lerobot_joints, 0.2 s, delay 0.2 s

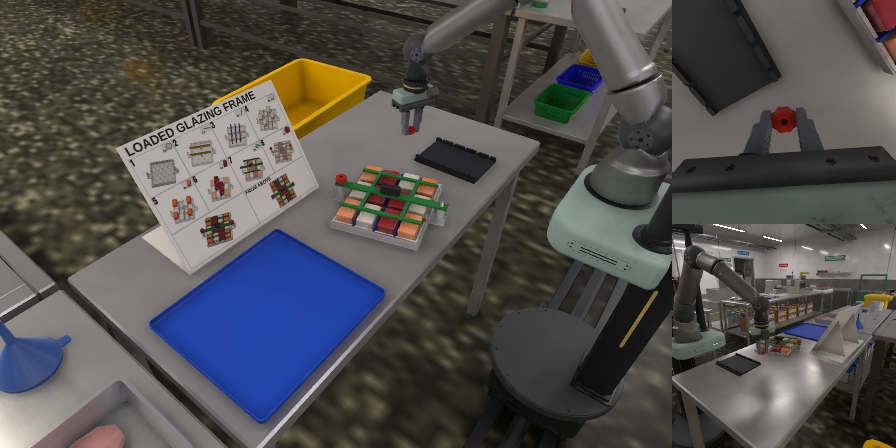R joints 4 36 21 95 -16 51 -134, 577 105 90, 0 0 -100, 40 92 0, 27. Torso joints 522. Base. Camera -4 1151 749, 48 -59 -65, -78 -63 -1
{"j1.pos": 3.9, "j2.pos": 36.0, "j3.pos": 20.7, "j4.pos": 95.3, "j5.pos": -15.6, "j6.pos": 51.4, "j7.pos": -133.6, "grip.pos": 25, "t1.pos": 521.9, "forward.pos": 0.0, "left.pos": 0.0, "turn_left.pos": 0.0}

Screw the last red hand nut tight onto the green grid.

{"j1.pos": 4.2, "j2.pos": 32.9, "j3.pos": 25.8, "j4.pos": 101.5, "j5.pos": -17.9, "j6.pos": 49.6, "j7.pos": -143.3, "grip.pos": 22, "t1.pos": 521.9, "forward.pos": 0.0, "left.pos": 0.0, "turn_left.pos": 0.0}
